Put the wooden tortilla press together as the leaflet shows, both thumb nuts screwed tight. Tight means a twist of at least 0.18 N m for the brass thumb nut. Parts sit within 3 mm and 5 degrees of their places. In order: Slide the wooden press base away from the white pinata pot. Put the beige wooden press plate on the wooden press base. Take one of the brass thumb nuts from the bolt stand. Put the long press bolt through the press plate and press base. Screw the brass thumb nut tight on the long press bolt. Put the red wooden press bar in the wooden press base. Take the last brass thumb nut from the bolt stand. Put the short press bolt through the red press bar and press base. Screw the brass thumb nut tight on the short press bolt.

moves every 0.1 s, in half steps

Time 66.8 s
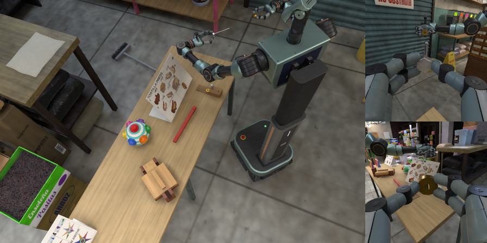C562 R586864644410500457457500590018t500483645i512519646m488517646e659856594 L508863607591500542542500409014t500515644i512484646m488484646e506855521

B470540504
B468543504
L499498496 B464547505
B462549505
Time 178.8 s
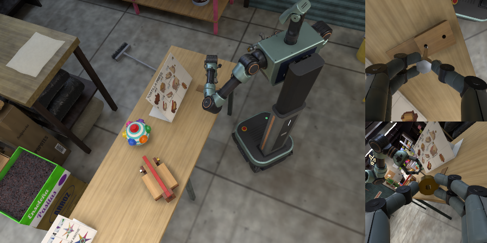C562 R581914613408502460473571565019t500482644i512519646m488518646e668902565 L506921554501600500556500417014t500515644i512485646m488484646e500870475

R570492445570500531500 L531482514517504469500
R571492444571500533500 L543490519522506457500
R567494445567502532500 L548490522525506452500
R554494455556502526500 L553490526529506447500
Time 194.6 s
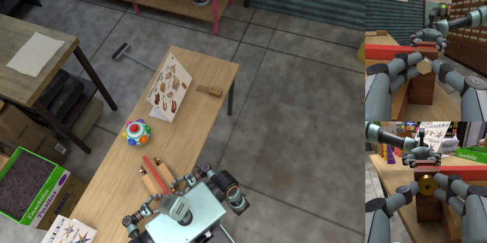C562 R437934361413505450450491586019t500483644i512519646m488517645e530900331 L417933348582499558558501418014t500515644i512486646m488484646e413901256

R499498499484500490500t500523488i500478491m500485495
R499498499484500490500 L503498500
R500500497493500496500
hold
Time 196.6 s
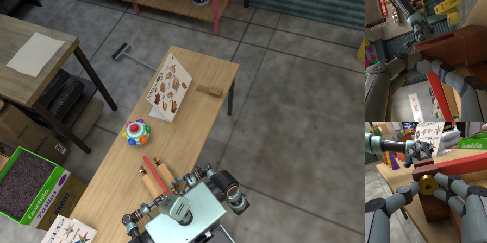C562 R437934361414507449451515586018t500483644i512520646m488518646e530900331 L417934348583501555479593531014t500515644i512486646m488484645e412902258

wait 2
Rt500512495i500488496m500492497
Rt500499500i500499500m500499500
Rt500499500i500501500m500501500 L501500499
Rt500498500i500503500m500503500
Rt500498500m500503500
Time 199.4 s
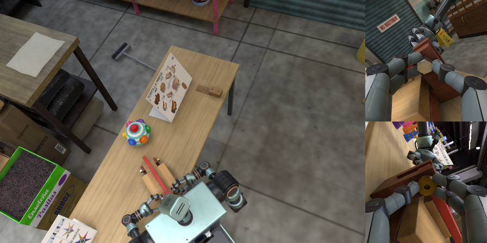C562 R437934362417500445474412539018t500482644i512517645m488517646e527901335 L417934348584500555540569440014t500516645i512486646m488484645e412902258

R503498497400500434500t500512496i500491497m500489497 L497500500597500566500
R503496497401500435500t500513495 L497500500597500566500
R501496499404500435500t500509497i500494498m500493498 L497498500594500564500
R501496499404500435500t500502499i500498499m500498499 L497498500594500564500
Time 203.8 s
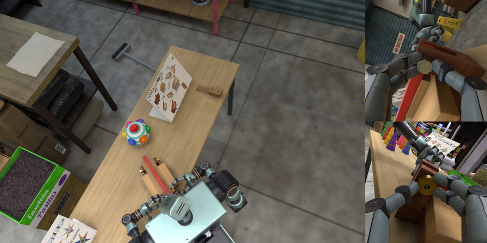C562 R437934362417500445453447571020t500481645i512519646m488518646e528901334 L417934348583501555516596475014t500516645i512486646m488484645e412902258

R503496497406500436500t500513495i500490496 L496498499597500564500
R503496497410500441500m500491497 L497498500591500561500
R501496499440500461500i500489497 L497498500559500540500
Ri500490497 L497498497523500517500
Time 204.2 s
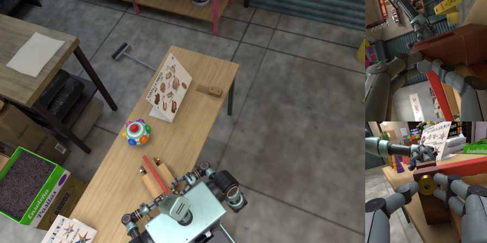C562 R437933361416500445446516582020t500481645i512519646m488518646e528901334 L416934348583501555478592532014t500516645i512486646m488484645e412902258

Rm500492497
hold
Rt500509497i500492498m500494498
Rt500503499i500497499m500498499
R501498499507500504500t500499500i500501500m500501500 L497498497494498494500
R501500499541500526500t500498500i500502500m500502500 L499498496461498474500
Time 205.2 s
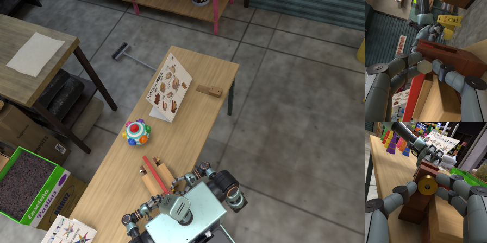C562 R438934362416500445455445570028t500477645i512523646m488522646e528901334 L417934348583501555516595474014t500516645i512486646m488484645e412902258

R499500499601500565500m500501500 L499498496403500434500
R499500501600500566500t500499500 L499496496403500434500
R500500500600500566500t500502500i500497500m500498500 L499496496401500435500
R500500500600500566500t500504500i500496500m500496500 L499496496401500435500
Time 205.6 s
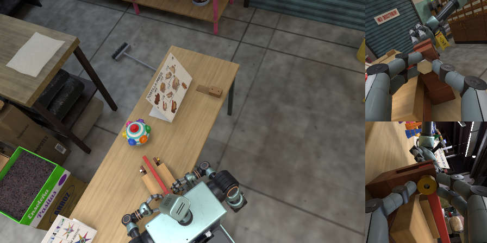C562 R437934362416500445494401509028t500477645i512522646m488522646e527901335 L417933348584500555550539423014t500516645i512486646m488484645e412902258

R499498499591500561500i500496500 L499496496410500441500
R499498499527500518500t500501500i500499500m500499500 L499498496473500482500
R500498497453500468500t500508497i500494498m500495498 L499500496546500530500
R501498496411500439500t500515494i500488496m500489497 L499500496589500558500
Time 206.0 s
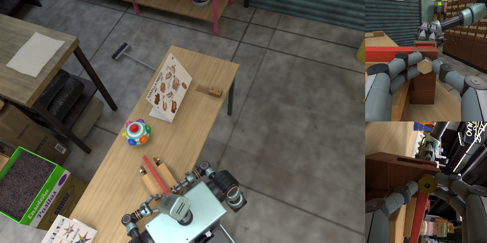C562 R437934362416499445508401489023t500479645i512520646m488520646e527901335 L417933348584500555554514417014t500516645i512486646m488484645e412902257

R501498496401500432500t500517493i500487496m500488496 L499500499601500568500
R501498496399500432500t500516494i500488496m500487496 L499500499603500569500
R501498496400500434500t500515494m500489496 L497500497600500566500
R501496496400500434500t500514495i500490497m500490497 L497500497600500566500
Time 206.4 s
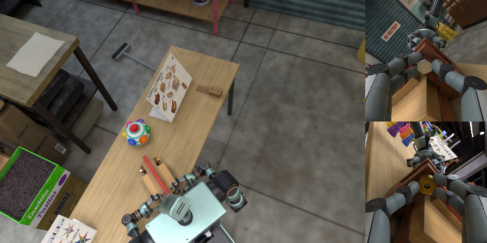C562 R438934362416500445463426556019t500482644i512518646m488518646e528901335 L417934348583501555529584455014t500516645i512486646m488484645e412902258

R501496496404500438500t500512496i500491497 L496500499597500564500
R501496496404500438500m500491497 L496498499596500565500
R500496497406500436500t500511496i500492497 L499496499594500564500
R500496497431500453500t500510496m500492497 L497498497571500547500
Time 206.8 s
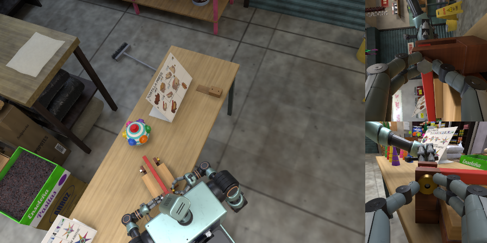C562 R438934362417500445445500583019t500482645i512518646m488518646e528901334 L417934348583501555486597520014t500516645i512486646m488484645e412902258

R500496497470500479500t500509497i500493498m500492498 L497498497533500521500
hold
hold
R499498496t500508497i500493498m500493498
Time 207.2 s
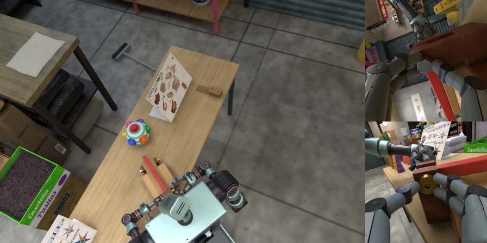C562 R438933362417501445446516582019t500482645i512518646m488519646e528901334 L416934348583501555477591533014t500516645i512486646m488484645e412902258

R497498494506500506500t500503499i500497499m500497499
R497498494540500528500t500499500i500501500m500501500
R497500494576500551500t500498500i500502500m500502500
R497500497593500562500t500497500i500503500m500503500
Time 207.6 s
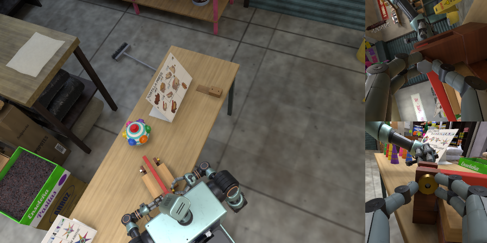C562 R437934361417500445447473580024t500480645i512521646m488521646e527901334 L416934348583501555477591533014t500516645i512486646m488484645e411902258

R497500497597500564500t500497500i500503500m500503500
R499500499599500565500i500502500
R499500499600500566500
R500500500600500566500t500499500
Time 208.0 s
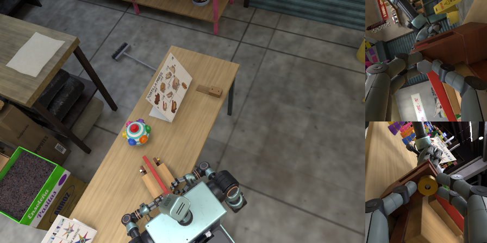C562 R437934362417500445477409535028t500477645i512523646m488523646e527901334 L416934348583501555477591533014t500516645i512486646m488484645e411902258

R500500500601500568500t500502500i500497500m500497500
R500498500600500566500t500504500i500495500m500496500
R499498501593500562500m500496500
R499498499527500518500t500504500i500496500m500501500
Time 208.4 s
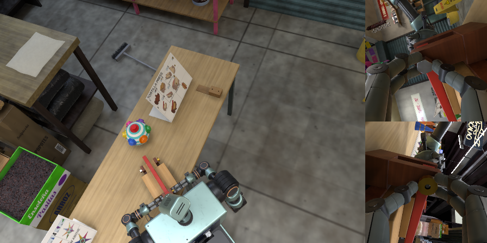C562 R437934362417500445519406472024t500480645i512520647m488521647e527901335 L416934348583501555477591533014t500516645i512486646m488484645e411902258

R500498497453500468500t500507497i500494498m500494498
R501498496411500439500t500517493i500487495m500486495
R501498496403500434500t500522490i500483493m500481493
R503498497401500435500t500520491i500485494m500483494
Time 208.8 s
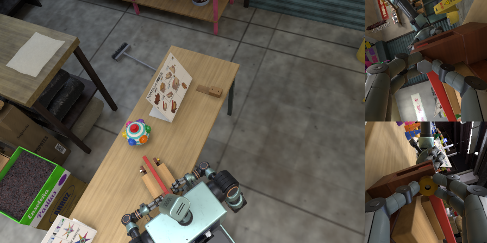C562 R437934361417500445478408532018t500483644i512517646m488519646e527901334 L416934348583501555477591533014t500516645i512486646m488484645e411902258

R503498497401500435500t500518492
R503498497404500435500t500513495i500489497m500488497
R503496497404500435500i500490497
R501498499406500436500t500506498i500495499m500495499
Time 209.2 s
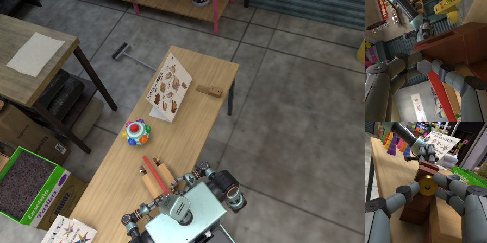C562 R437934361417500445448467579019t500482644i512518646m488519646e527901334 L416934348583501555477591533014t500516645i512486646m488484645e412902258

R501498499403500436500t500499500i500500499m500500499
R501498499453500468500t500498500i500502500m500501500
R501500499526500517500t500498500i500503500m500503500
R501500499576500551500t500498500i500503500
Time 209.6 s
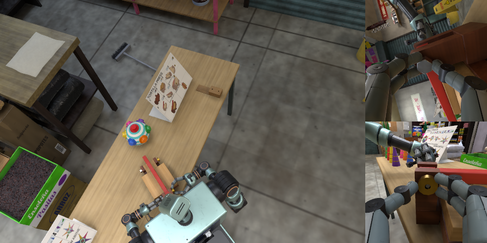C562 R437934361417500445445492583024t500480645i512520646m488521646e527901334 L416934348583501555477591533014t500516645i512486646m488484645e411902258

R500500497593500562500
R499500499596500562500
R499500499597500564500
R500500500596500565500
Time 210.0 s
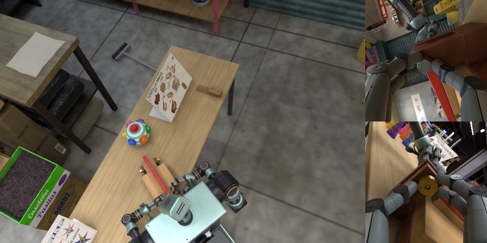C562 R437934361416500445470416545027t500478645i512522646m488523647e527901334 L416934348583501555477591533014t500516645i512486646m488484645e411902258

R500500500597500566500t500498500i500501500
R499498501600500566500t500503501i500496501m500495500
R497498500603500566500
R499498499571500547500i500496500m500495500
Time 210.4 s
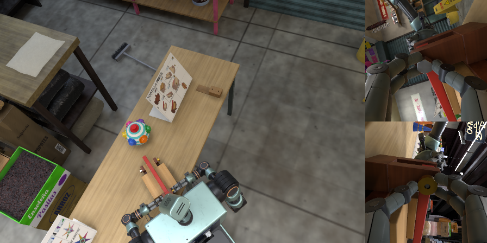C562 R437934362417500445515404477023t500480646i512520647m488520647e527901335 L416934348583501555477591533014t500516645i512486646m488484645e411902258

R500498497497500497500t500502499i500499499m500498499
R501498496430500454500t500509496i500494497m500494497
R501500496406500436500t500511495i500493497m500492497
R503498497400500434500t500511496i500493498m500491498
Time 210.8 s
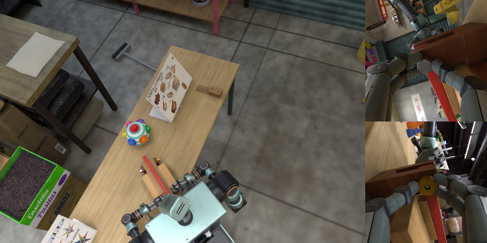C562 R437934362417500445491402515020t500481645i512518646m488519646e527901334 L416934348583501555477591533014t500516645i512486646m488484645e411902258

R503498497400500434500t500512496i500492498m500490497
R503498497400500434500t500513495i500491497m500489496
R503498497401500435500
R501496499404500435500t500507497i500494498m500493498
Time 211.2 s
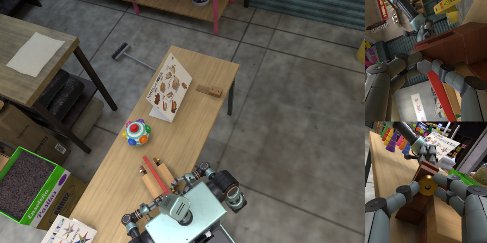C562 R437934361416500445450458576019t500482645i512518646m488519646e527901334 L416934348583501555477591533014t500516645i512486646m488484645e412902258

R501496499406500436500t500502500i500499500m500499500
R501498499421500449500t500499500i500501500m500501500
R501500499486500492500t500498500i500503500m500503500
R501500499556500537500t500497500i500504500m500503500
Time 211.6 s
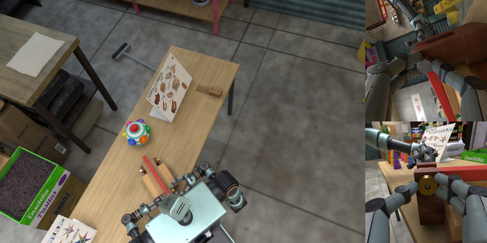C562 R437934361416500445445492583024t500480645i512521646m488521646e527901334 L416934348583501555477591533014t500516645i512486646m488484646e411902258

R500500497590500559500m500503500
R499500499597500564500t500498500
R499500499599500565500t500498500 Lt500475487i500516493
R500500500599500565500t500498500i500501500
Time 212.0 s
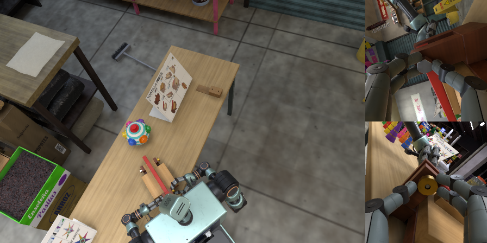C562 R437934361416500445466421551029t500477645i512522646m488523647e527901334 L416934348583501555477591533014t500516645i512486646m488484646e411902258

R500500500601500568500t500498500
R499500499600500566500t500503500i500498500m500497500
R497498500599500565500t500504500i500496500m500495500
R497498500591500561500t500504500
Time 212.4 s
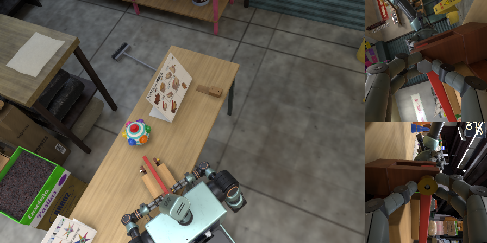C562 R437934362417500445512402483025t500479645i512521646m488521647e527901335 L416934348583501555477591533014t500516645i512486646m488484646e411902258

R501498499527500518500t500504500i500496500m500495500
R501498496453500468500t500503499i500498499m500497499
R501498496411500439500t500513495i500491497m500490496
R501498496400500434500t500521490i500485494m500483493
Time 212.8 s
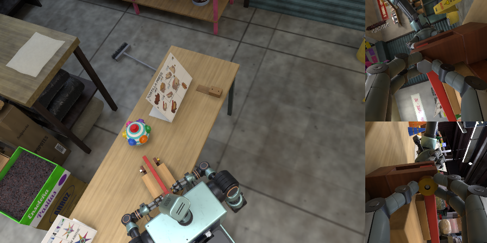C562 R437934362417500445489402516020t500481645i512518646m488519646e527901334 L416934348583501555477591533014t500516645i512486646m488484646e411902258

R503498497400500434500t500519491i500487495m500485494
R503498497406500436500t500512495i500491497m500490496
R501498499407500438500t500514495i500490497m500488496
R501498499404500435500t500515493i500489496m500487495
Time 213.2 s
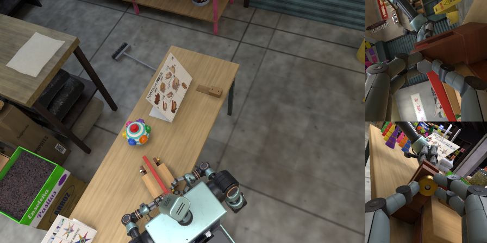C562 R437934361416500445453449572019t500482644i512518646m488518646e527901334 L416934348583501555477591533014t500516645i512486646m488484646e412902258

R501498499406500436500t500518493i500487496m500485495
R501498499406500436500t500519492i500486495
R501498499429500453500
R501498499466500478500t500518492
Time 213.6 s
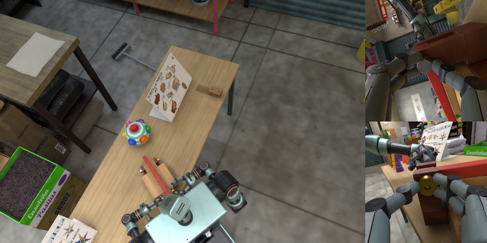C562 R437933361417500445445511583019t500482644i512518646m488518646e527901334 L416934348583501555477591533014t500516645i512486646m488484646e411902258

Rt500517492i500487495
hold
Rt500516493i500488496m500487495
Rt500508497i500494498m500494498
Rt500499500i500500501m500500501
R501500499526500517500t500498500i500502500m500502500
R501502499564500543500t500497500i500503500m500503500
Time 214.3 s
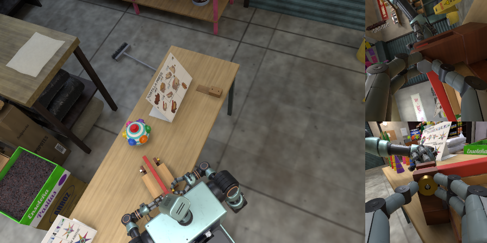C562 R437933361416500445446514583021t500481645i512519646m488519647e527901334 L416934348583501555477591533014t500516645i512486646m488484646e411902258

R501502499590500559500
R500500497597500564500t500498500i500502500m500502500
R499500499597500564500
R499500499597500564500
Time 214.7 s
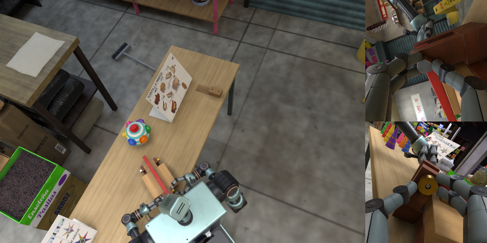C562 R437934361416500445458435563027t500478645i512522646m488522646e527901334 L416934348583501555477591533014t500516645i512486646m488484646e411902258

R500498500597500564500
R500498500599500565500t500499500
R500498500601500568500t500503500i500496500m500495500
R499498499599500565500
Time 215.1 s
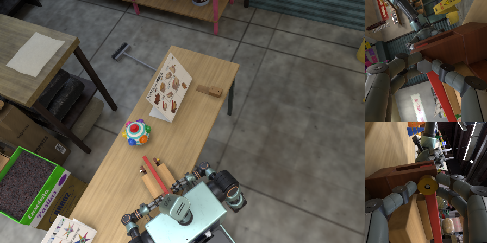C562 R437934362416500445500400501027t500478645i512522646m488522646e527901334 L416934348583501555477591533014t500516645i512486646m488484646e411902258

R499498499564500543500t500503501
R500500497489500492500t500499501i500499501m500499500
R501500496427500452500t500508497i500495498m500494498
R501498496401500435500t500518492i500487495m500486494
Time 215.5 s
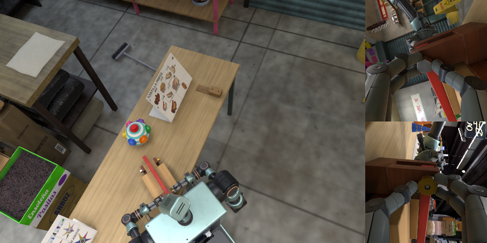C562 R437934362416500445501400498023t500480645i512519646m488521647e527901334 L416934348583501555477591533014t500516645i512486646m488484646e411902258

R501498496401500435500t500522490i500484494m500481493
R501498499404500435500t500519492
R501498499404498435500m500482494
R501498499404500438500
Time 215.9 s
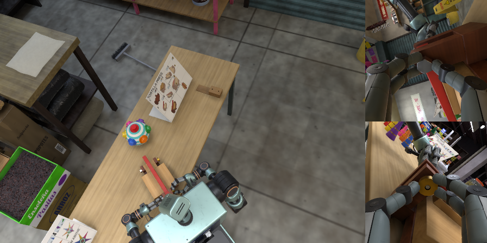C562 R437934361417500445459432561018t500482644i512517645m488519646e527901334 L416934348583501555477591533014t500516645i512486646m488484646e411902258

R501498499404500438500t500512495i500491497m500489496
R501496499406500436500t500503499i500498499m500497499
R501496499421500446500t500499500i500501500m500501500
R501500499489500492500t500498500i500503500m500502500
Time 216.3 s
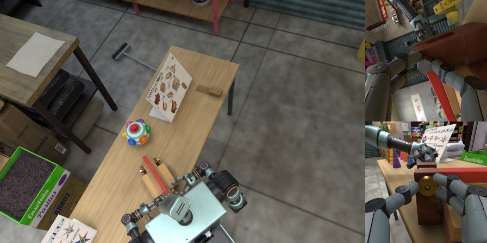C562 R437933361416500445445504584021t500481645i512518646m488520646e527901334 L416934348583501555477591533014t500516645i512486646m488484646e411902258

R501502499557500539500t500497500i500503500m500503500
R501502499590500559500
R500500497594500564500i500501500
R499500499594500564500
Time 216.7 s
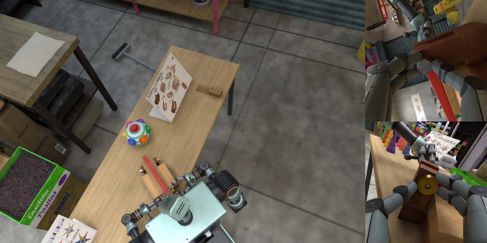C562 R437934361416500445454445570027t500478645i512521646m488522647e527901334 L416934348583501555477591533014t500516645i512486646m488484646e411902258

R499500499597500564500
R500498500599500565500
R500498500600500566500t500500501i500499501m500498500
R499498501600500566500t500503501i500497501m500495500
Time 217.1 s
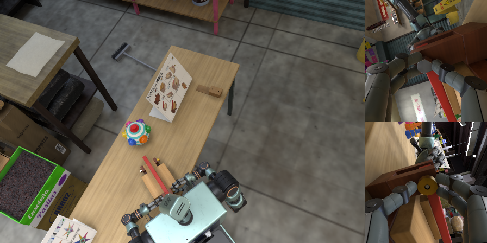C562 R437934362416500445487403520027t500478645i512522646m488523647e527901335 L416934348583501555477591533014t500516645i512486646m488484646e411902258

R497498500594500561500i500496501
R499498499534500522500t500502500i500499500m500498500
R501498496460500472500t500506497i500495498m500495498
R501498496411500442500t500515494i500489496m500489496
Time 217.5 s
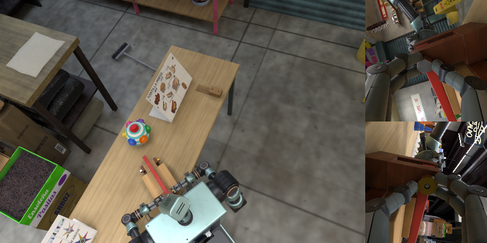C562 R437934362417500445514403479024t500479646i512520647m488520647e527901335 L416934348583501555477591533014t500516645i512486646m488484646e411902258

R501500496400500434500t500518492i500486495m500486495
R501498496400500434500t500517493i500487495m500486495
R503498497400500434500t500518493i500486495m500485495
R503498497400500434500t500517493
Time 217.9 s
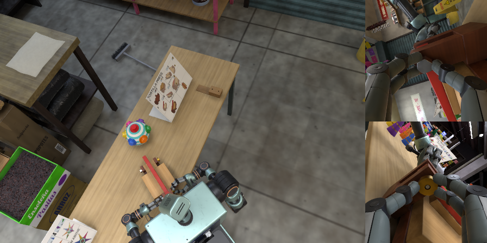C562 R437934361416500445464424554019t500482644i512518646m488518646e527901334 L416934348583501555477591533014t500516645i512486646m488484646e411902258

R501498499403500434500t500515494i500488496m500487496
R501496499404500435500t500507497i500494498m500494498
R501496499403500436500t500499500i500501500m500501500
R501498499451500470500t500498500i500502500m500502500
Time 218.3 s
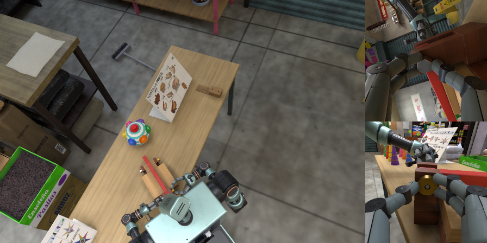C562 R437933361416500445445498584020t500481645i512518646m488519646e527901334 L416934348583501555477591533014t500516645i512486646m488484646e411902258

R501500499527500518500t500497500i500503500m500503500
R500500497579500551500i500503500m500503500
R500500497591500561500t500498500
R500500497597500564500
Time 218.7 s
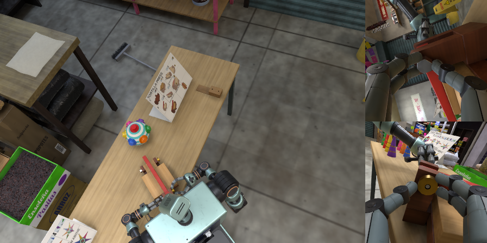C562 R437934361416500445451454574027t500478645i512522646m488522646e527901334 L416934348583501555477591533014t500516645i512486646m488484646e411902258

R500500500600500566500t500499500i500501500
R500500500600500566500t500499500i500501500
R499500499601500568500t500498500
R499498499603500566500t500503501i500496500m500495500
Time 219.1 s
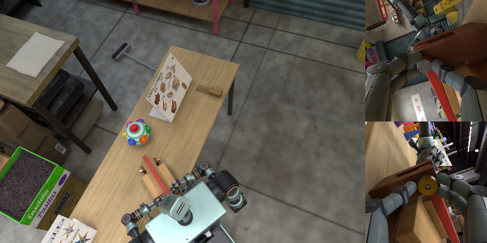C562 R437934362416500445488402519029t500477645i512523646m488523646e527901334 L416934348583501555477591533014t500516645i512486646m488484646e411902258

R497498500600500566500
R500498500566500544500
R500498497489500492500t500501500i500499500m500499500
R501498496429500450500t500508497i500494498m500493498
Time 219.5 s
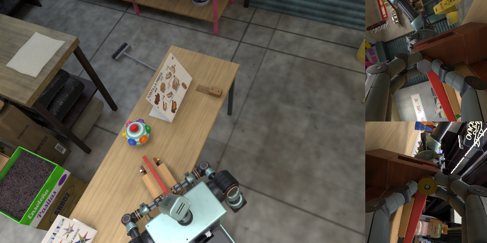C562 R437934362417499445517405475024t500479646i512520646m488520647e527901335 L416934348583501555477591533014t500516645i512486646m488484646e411902258

R501500496404500435500t500514494i500490497m500489496
R503500497400500434500t500515494i500490497m500488496
R503498497399500432500t500511496i500492498m500490497
R503498497401500435500t500512495i500491496m500489496
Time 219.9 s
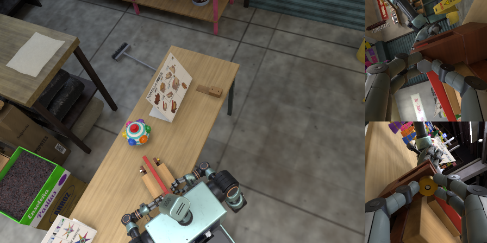C562 R437934361417500445468419549019t500482645i512518646m488519646e527901334 L416934348583501555477591533014t500516645i512486646m488484646e412902258

R501498499401500435500t500513495i500489496m500488496
R501498499401500435500t500515494i500488496m500487495
R501496499404500435500
R501496499417500445500
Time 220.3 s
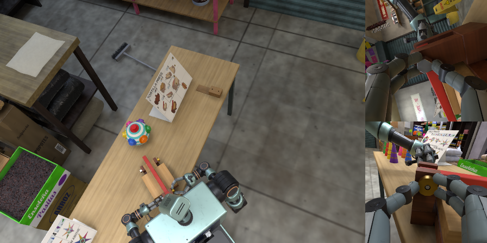C562 R437934361416500445446480582019t500482645i512518646m488518646e527901334 L416934348583501555477591533014t500516645i512486646m488484646e411902258

R501498499451500467500
R503498497481500488500i500489496
hold
hold
